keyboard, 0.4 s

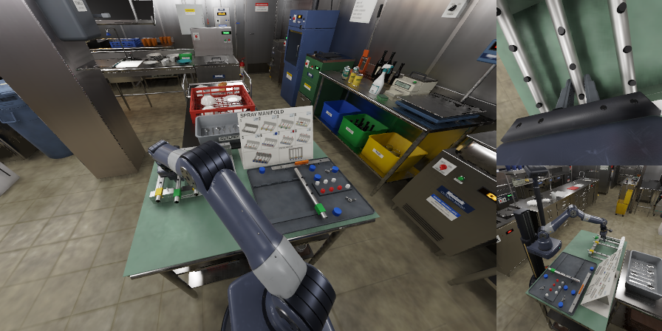R -335 606 536, -5 97 25, 98 0 22, 21. Base. Camera 656, 0 69 72, 100 0 0

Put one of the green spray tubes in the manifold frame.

> a1 f3 w5 x21
